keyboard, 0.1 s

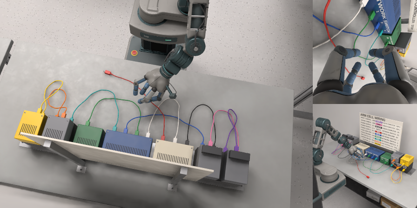R -50 1147 445, -60 72 -35, -79 -49 37, 40, tips 0 -30 157, 29 0 157, 0 29 157, -29 0 157. Base. Camera 1248, 1 94 34, 100 -1 0

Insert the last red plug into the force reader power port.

> a12 w14 e4
